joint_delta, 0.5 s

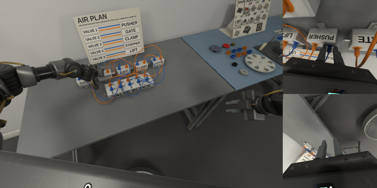R joints 62 71 -67 127 -63 -18 40, 471 -344 171, 41 28 -87, -89 -6 -45, 22. L joints 68 45 -94 83 -28 -40 116, 698 374 66, 70 11 -71, -16 99 0, 22. Torso joints 806. Base. Camera 123 10 673, 59 8 -81, 14 -99 0

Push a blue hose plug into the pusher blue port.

R498500500499502499498500 L542576535690353435611500 B500500500
